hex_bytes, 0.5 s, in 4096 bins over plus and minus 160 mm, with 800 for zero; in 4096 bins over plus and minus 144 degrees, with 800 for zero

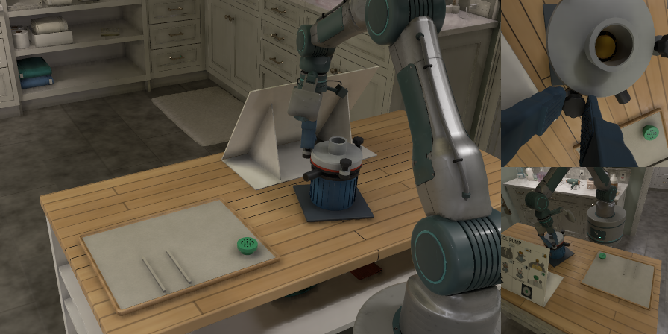R 155 641 1300, -2 99 -14, -17 -14 -97, 24. Camera 805, 1 48 88, 100 -2 0

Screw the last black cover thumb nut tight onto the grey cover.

7707B37F7803782B85E17
